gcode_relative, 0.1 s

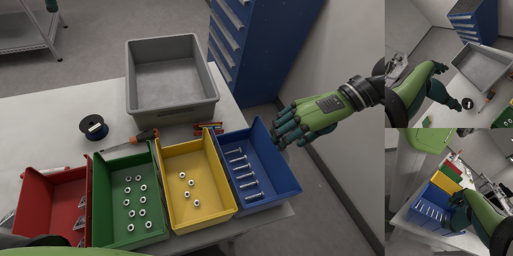R 401 -152 188, -10 18 -98, -43 88 20, 43, tips 15 18 124, 21 76 125, 4 76 125, -12 76 122, -27 78 109. L 455 320 444, 0 0 -100, -99 -15 0, 96, tips 15 12 123, 21 -106 124, 4 -106 125, -13 -107 122, -28 -104 102. Camera 120 17 590, 55 13 -82, 23 -97 0

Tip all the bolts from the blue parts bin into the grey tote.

T1 G91 G1 X-3.4 Y-0.4 Z-8.8 A0.5 B-0.2 C2.2 S43.3
